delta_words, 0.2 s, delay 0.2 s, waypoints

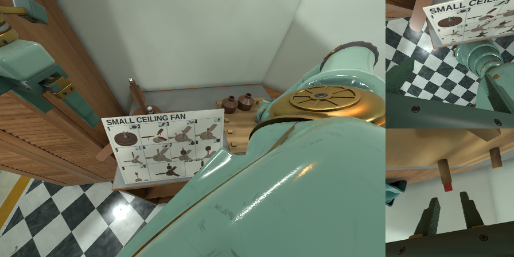R 467 519 548, 59 36 72, -77 0 63, 34. L -248 187 173, 0 100 0, 96 0 -29, 110. Base. Head -46 54. Camera 1394, 0 81 58, 100 0 0

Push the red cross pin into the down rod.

R right 4 down 13 away 6 tipaway 0 L right 0 tipaway 0 B500500500 E503499
